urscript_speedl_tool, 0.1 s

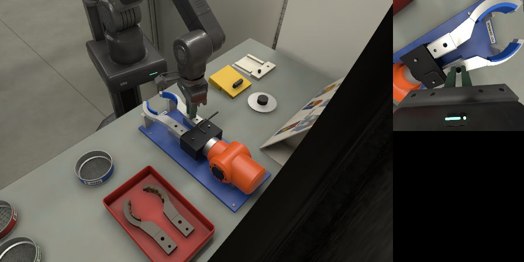R -5 626 611, 0 100 0, -40 0 92, 12. Base. Camera 723, 1 76 65, 100 -2 0

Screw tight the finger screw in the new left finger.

speedl(in_tool([0.000, 0.000, 0.000, 0.00, 0.03, 2.03]), a=5)
rq_move(235)
set_base([0.000, 0.000, 0.00])
